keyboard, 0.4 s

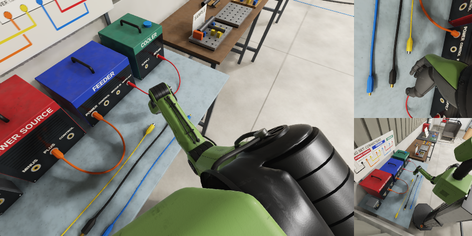R -57 688 496, 43 70 57, -81 58 -11, 39, tips 15 20 124, 24 73 125, 7 73 125, -10 40 66. Base. Head -33 58. Camera 800, 0 85 53, 100 0 0

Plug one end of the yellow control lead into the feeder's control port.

> a16 f8 s14 i3 e10 j11 x1
